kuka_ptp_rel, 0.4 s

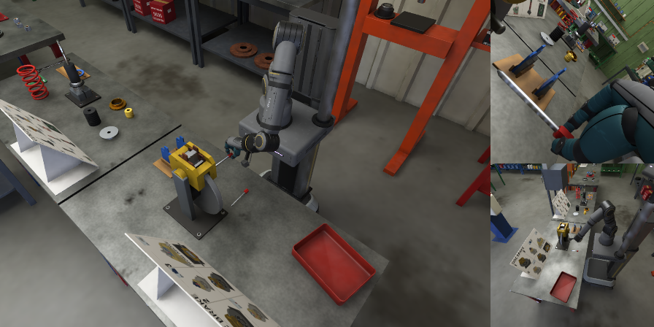R joints -50 18 -20 131 -40 69 148, 331 5 152, 0 -26 -96, -1 -96 26, 2, tips 13 30 104, 13 49 106, 6 38 53. Torso joints 530. Base. Camera 904 569 987, -51 -44 -74, -65 76 0

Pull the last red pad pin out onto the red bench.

PTP_REL {A1 4.92, A2 12.86, A3 2.30, A4 -1.28, A5 3.78, A6 -20.05, A7 1.75}
GRIP(0.0)
SET_thumb({thumb_x -0.2, thumb_y -1.7, thumb_z 1.0})
